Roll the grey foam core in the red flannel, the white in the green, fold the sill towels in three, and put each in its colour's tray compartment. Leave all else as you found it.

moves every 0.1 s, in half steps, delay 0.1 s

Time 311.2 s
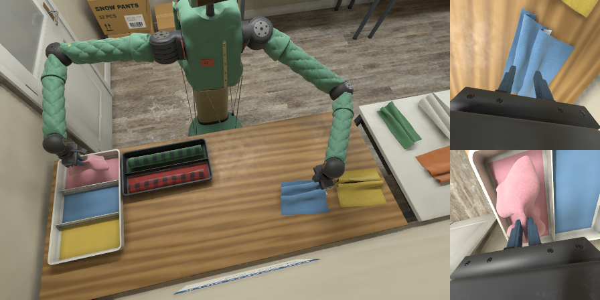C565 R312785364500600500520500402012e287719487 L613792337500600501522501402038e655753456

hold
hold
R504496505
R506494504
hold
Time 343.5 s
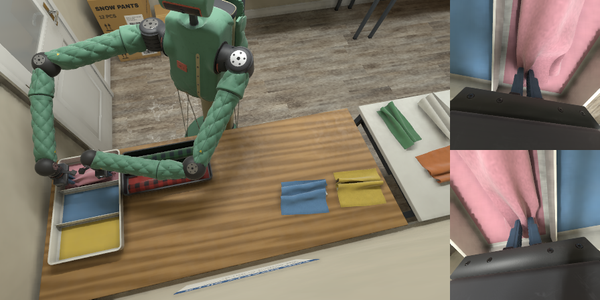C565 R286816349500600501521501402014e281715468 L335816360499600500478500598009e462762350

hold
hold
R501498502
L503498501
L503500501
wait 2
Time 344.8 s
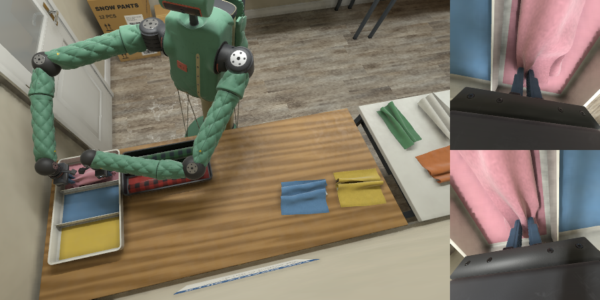C565 R286817350500600500521500402014e280715468 L335816360500600500478500598014e461762351

R501498502500500500539 L503496501498500501529
hold
R503496501
hold
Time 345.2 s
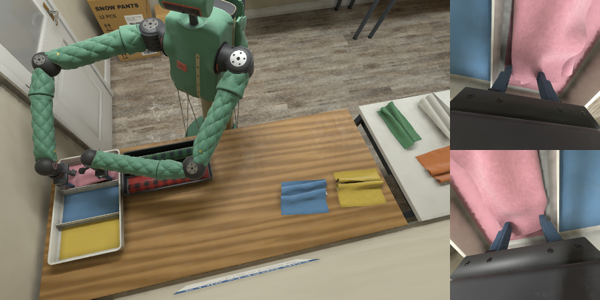C565 R285817350501600500521500402058e280715469 L335816360499600499478501597053e462762351

hold
R503498501
hold
R503500501
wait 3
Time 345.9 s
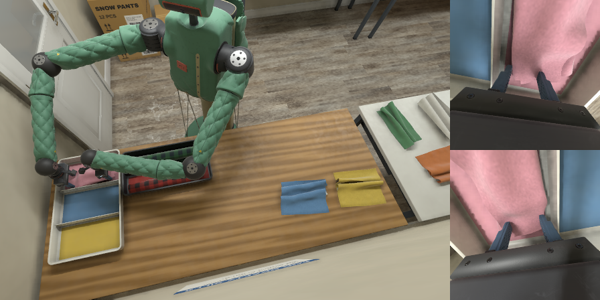C565 R286817350501600500521500402058e281716468 L335816360499600499478501598053e462762351

hold
hold
hold
R503500501
hold
R503498501
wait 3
R503500501
hold
R503498501
hold
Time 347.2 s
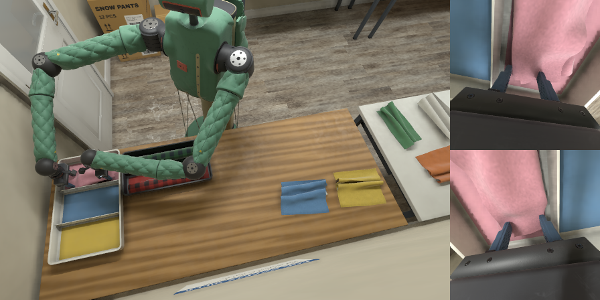C565 R286817350501600500521500402058e281716468 L335816360499600499478501598053e462762351

hold
hold
hold
hold
R503500501
hold
R503498501
hold
hold
hold
R504500503
hold
R503498501
R503498501
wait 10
R503500501
hold
hold
R503488501 L503488501
R504478503 L502476504
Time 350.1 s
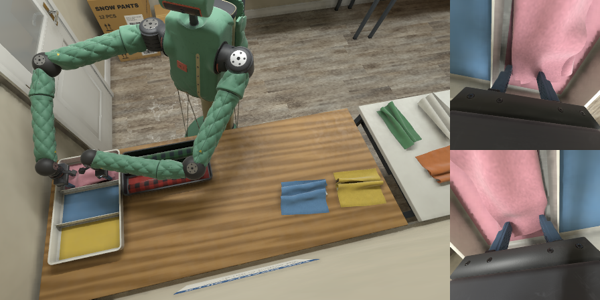C565 R286817350501600500521500402058e281716468 L335816360499600499478501598053e462762351

R502460504500498500500 L503458505
R503446505 L503446505
R509432505 L510434502500500500500
R515430504 L517432499501500497500
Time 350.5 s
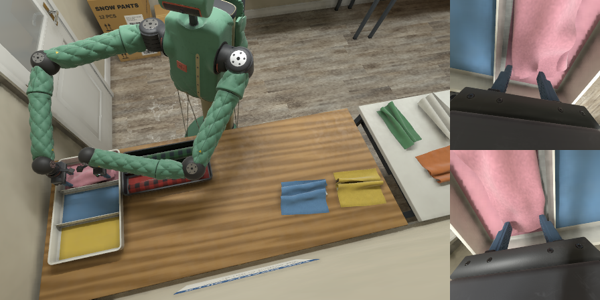C565 R286809350501600500522500402058e280712471 L335808360499600499478501598053e462758349

R521430503501500502500 L522432494
R526436503 L523432492
R529442504e505480491 L524434491e507470486
R527450505 L523440493
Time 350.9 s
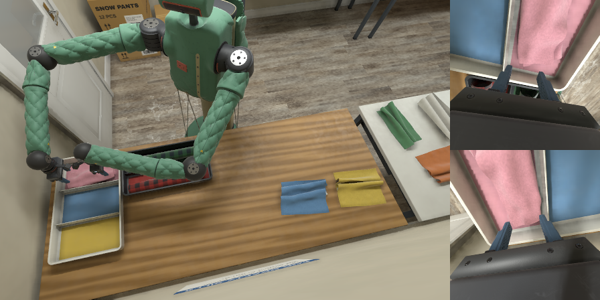C565 R289798351500600500522500402058e279708473 L338796359500600499478501597053e464754346

R522460505 L517454494
R515472504 L511468499
R508486503 L506484499
hold
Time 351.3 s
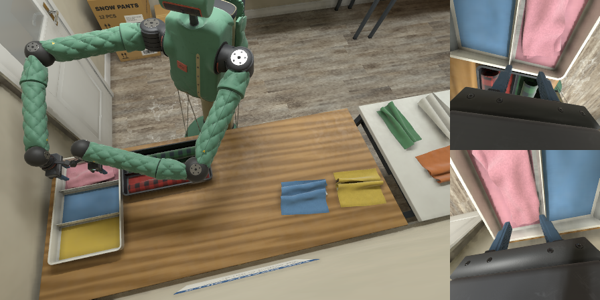C565 R293790352500600501522501402058e279704474 L342787358500600500478501598053e466749344

R503496501
hold
hold
hold
hold
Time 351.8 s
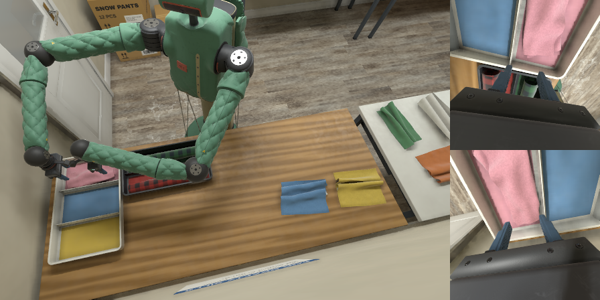C565 R293790352500600501522501402058e279704474 L342786358501600500478501598053e466749344

R503496501
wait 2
R502498504498500501497 L498502510500500500497
R498502505498500501508 L492508517500500500508
R492510511 L485516529
R486516513500500500497 L478520537501500502497
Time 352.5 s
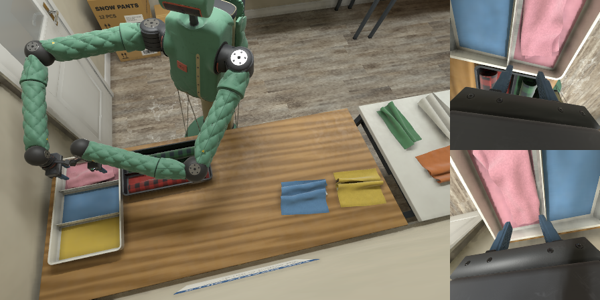C565 R293790352500600500522500402056e279704475 L340788360501600500478501598050e465750344

R483520515 L472526544
R481520516500500500497 L468530546
R482522517 L467530548498500501497
R482522517500500500497 L469532547
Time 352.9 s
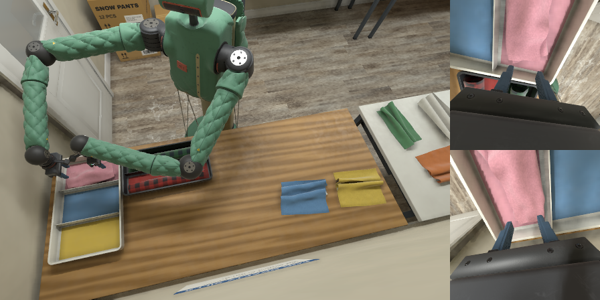C565 R288795355500600500522500402050e278706477 L334794368500600500478500598044e459754348

R482524517 L467532548500500500497
R480528518500500500497 L467534544e453512533
R482542517 L473540537500500500497
R485554516500500500497 L480550529
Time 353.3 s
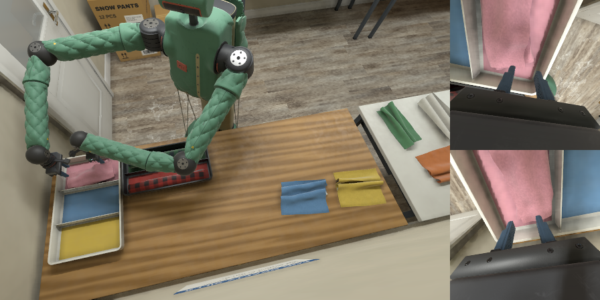C565 R284802358501600500522500402044e277709479 L327802378501600500478500597038e451757354

R493554510e506524480 L490552516501500502497
R498546505501500502497e507524477 L495548504
R504532503e507524477 L500538500498500501497
R504524503500500500497e506524480 L501528502
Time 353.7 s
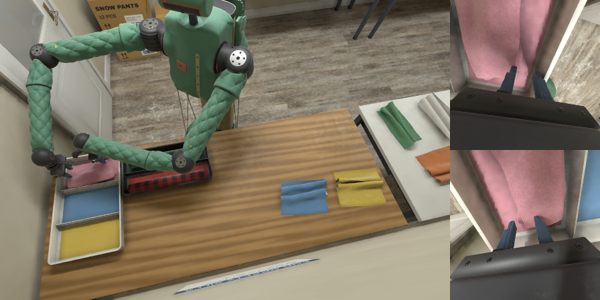C565 R282813360500600501522501402038e277712479 L324813380500600500478500597032e449761357

R503506501 L499508503500500500497
R504500503500500500497 L502502504
L503496501501500502497
R503496501498500501497
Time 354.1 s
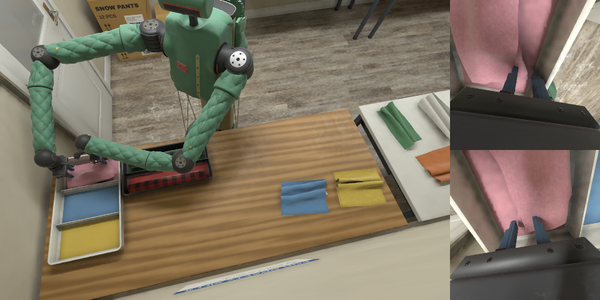C565 R282815360500600501522500402032e277714479 L324816381501600500478500597026e448764358

L503496501500500500497
R501496502500500500497
L503498501500500500497
R503496501500500500497 L503498501
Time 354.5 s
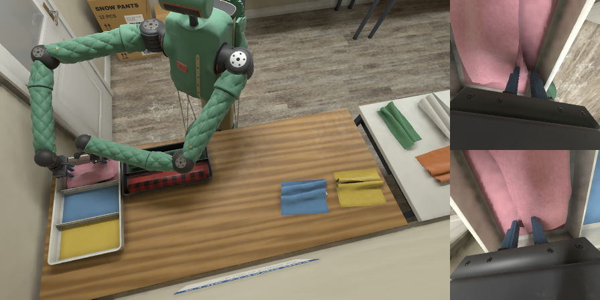C565 R282815360500600500522500402026e277714479 L324816380501600500478500597020e448764358

L503496501498500501497
R503496501500500500497
R503498501 L503498501500500500497
R503500501501500502497 L503500501
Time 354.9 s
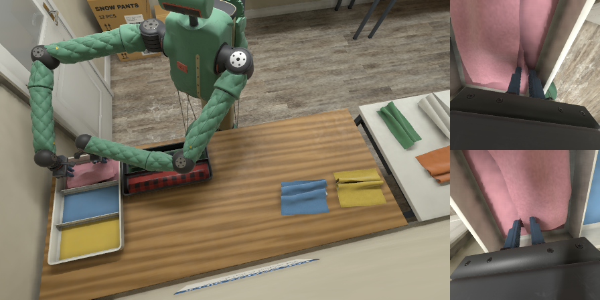C565 R282815360501600500522500402020e277714479 L324816380500600499478501597014e448764358

L503500501500500500497
R503498501500500500497 L503500501
R503498501 L503500501500502500497
R503500501500500500497 L503500501
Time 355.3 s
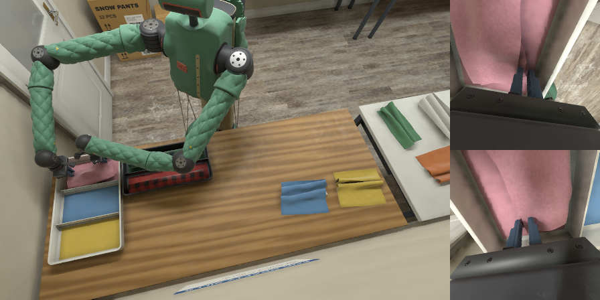C565 R282816360500600500522500402014e277714478 L324816380501600499478501598005e448764358

R503500501 L503500501501500502497
R503500501500500500497
L503500501
R503498501500500500497
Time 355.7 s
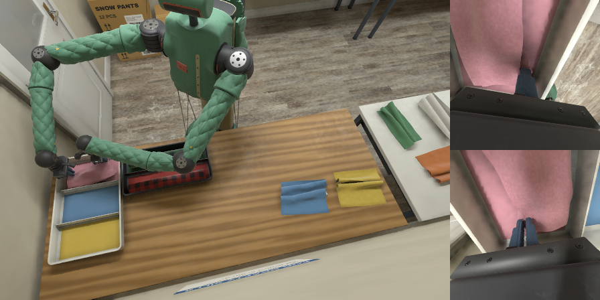C565 R282817360500600500522500402006e277714478 L324817380500600500478500598000e449764358

R503500501
L503498501
hold
hold
hold
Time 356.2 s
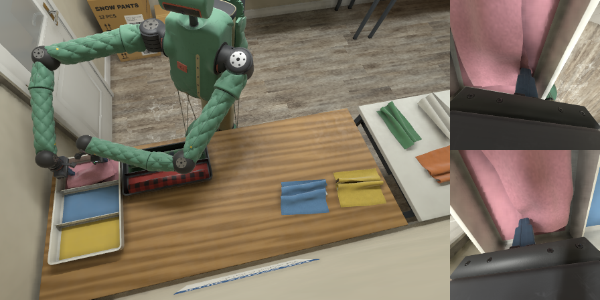C565 R282817360501600501522500402000e277715478 L324817380500600500478500598000e449765358

L504498503
R502498504 L509500505
L513498505
R503498501 L515498504
R503498501 L515498504
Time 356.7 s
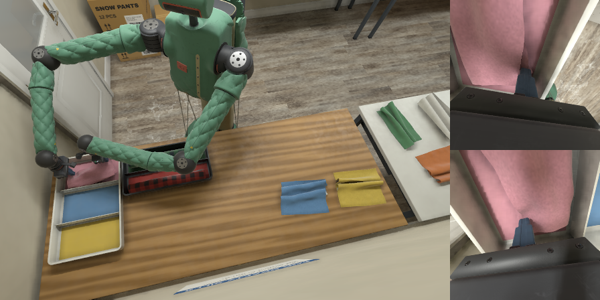C565 R282817360501600500522500402000e277715478 L325817381500600500478500598000e450765358

L515500504
R503498501 L515498504
R503500501 L515498504
L515498504
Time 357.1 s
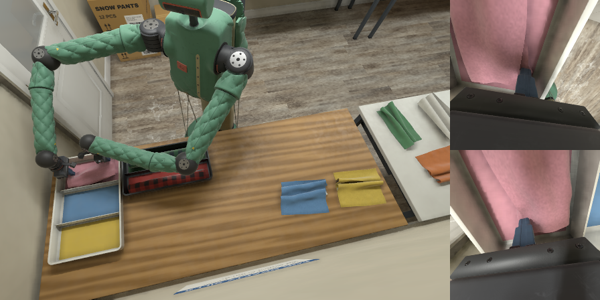C565 R282818360501600500522500402000e277715478 L328817382500600500478500598000e452766357

L513500505
L513500505
L515498504
L517498503
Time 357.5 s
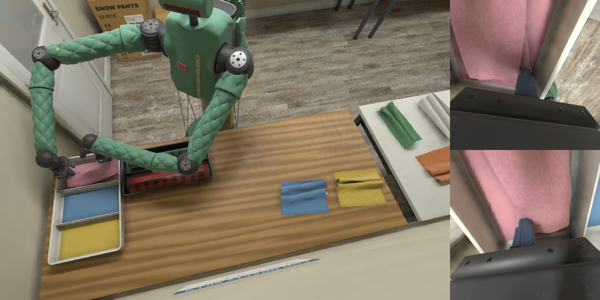C565 R282818360501600500522500402000e277715478 L330817382500600500478500598000e454767356

L515500504
L512500503
hold
hold
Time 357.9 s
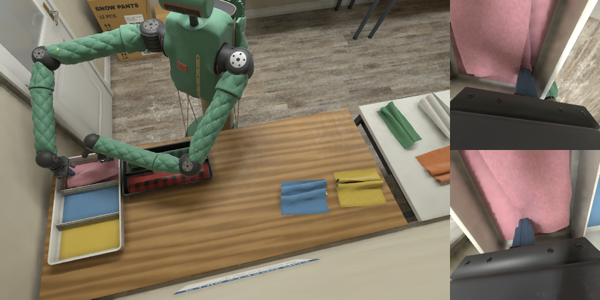C565 R282818360501600500522500402000e277715478 L332818383500600500478500598000e456767355

hold
R501486502 L503486501
R501472502 L501470502
R503452501 L501450502
R504434500 L502434504
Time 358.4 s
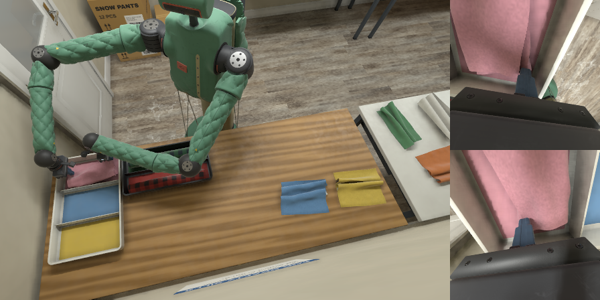C565 R282815360501600501522500402000e277714479 L332814383500600500478500598000e456766355

R505418502 L504420503
R504414505 L503416501
R503410501e501472497 L502412499e481458493
R504414498e503472492 L503414501e481456493
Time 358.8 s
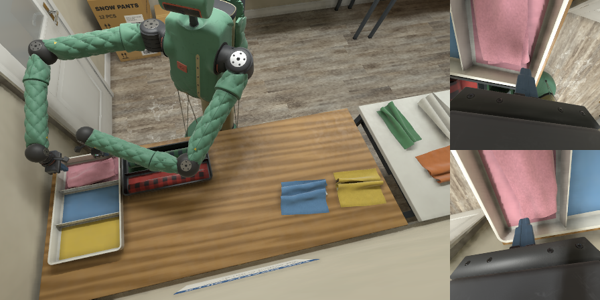C565 R282799361500600500522500402000e276709482 L332799383500600500478500598000e454761353

R503418496e504474494 L503418501
R504426500 L503426501e481450491
R504442503 L503446501e484444490
R503458501 L502460499e488450493
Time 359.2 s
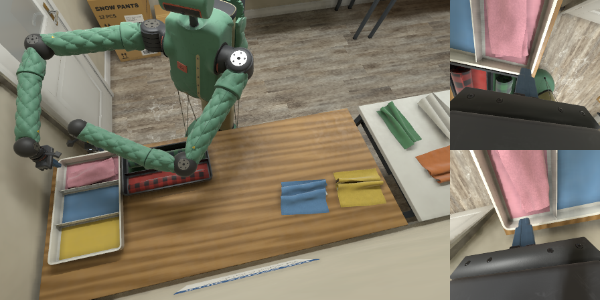C565 R283784360500600500522500402000e276702484 L332784383500600500478500598000e453751351

R502480504 L503480501e489476501
R503490501 L503490501500500500500
R503496501
hold
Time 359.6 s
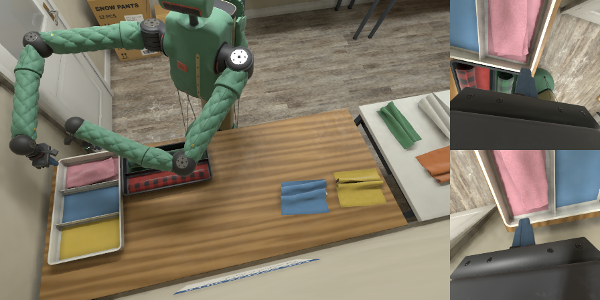C565 R282780360501600500522500402000e276700484 L332780383500600499478501598000e452744349

R503498501498500501540
R506504499498500501540
R511512495500500500540
R517526490501500502540
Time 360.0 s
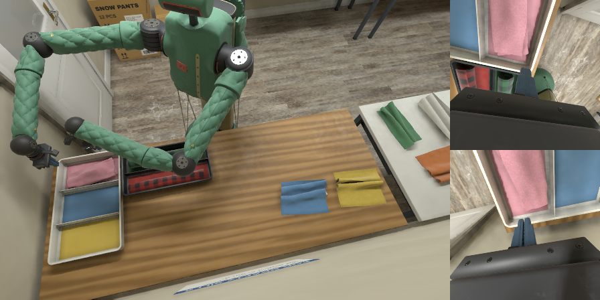C565 R283781360500600500522500402012e276700485 L332780383500600499478501598000e452744349

R521540484501500502535
R524552480
R525556477
R523558478
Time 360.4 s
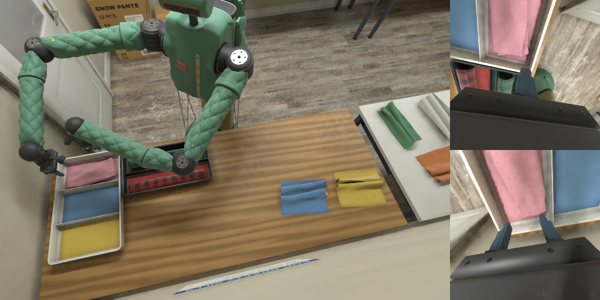C565 R287792356500600501522501402058e278705478 L332780383500600500478500598000e452744349

R521556479
R517558485498500501500
R512560492
R506560499
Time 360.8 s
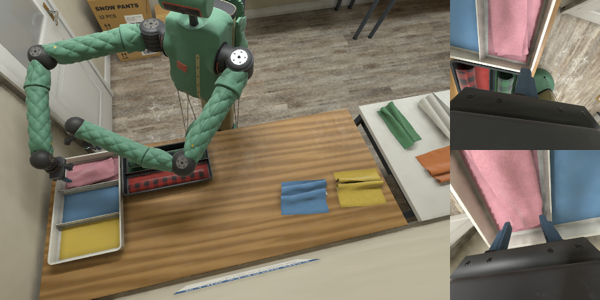C565 R290803352500600500522500402058e279709473 L332780383500600499478501598000e452744349

R502554499e510530469
R503542501 Le491504504
R503524501
R503506501
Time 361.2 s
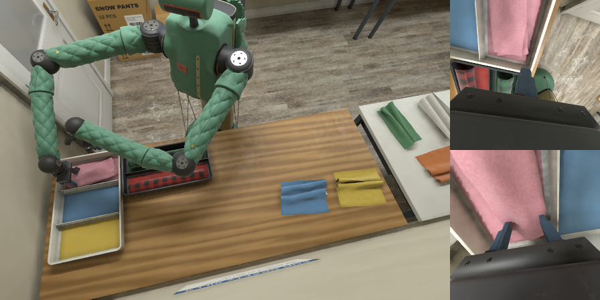C565 R290814352500600500522500402058e280713470 L332780383500600500478500598000e452745349

hold
hold
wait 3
R504498503
hold
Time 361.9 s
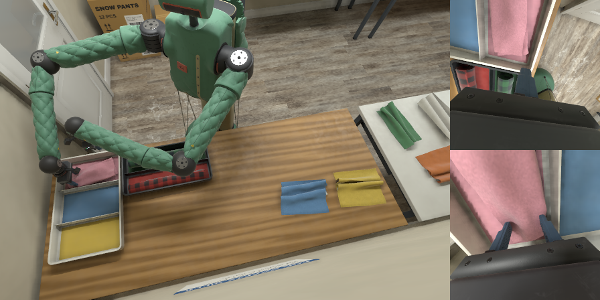C565 R290815352500600500522500402058e280713470 L332780383500600499478501598000e452744349

R503500501
hold
R503500501
hold
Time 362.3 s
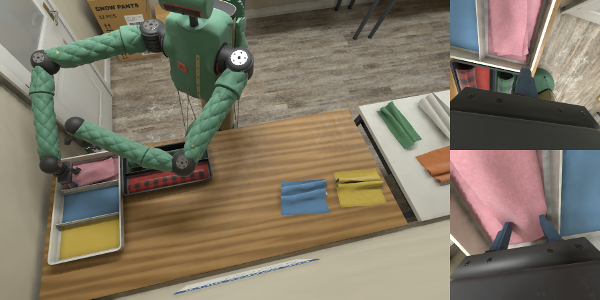C565 R290816352500600500522500402058e280714470 L332780383500600499478501598000e452744349

hold
hold
R501496506500500500524
R500498513
R499498516
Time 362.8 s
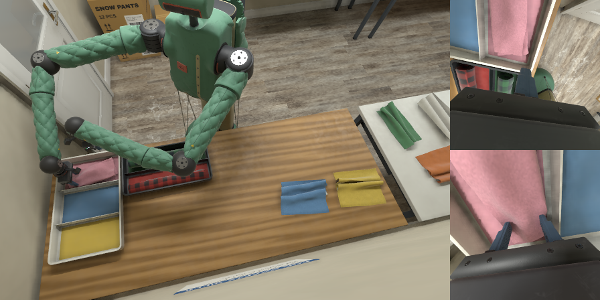C565 R290816352500600500522500402058e280714470 L332780383500600499478501598000e452744349

R499500516
hold
R503500505
hold
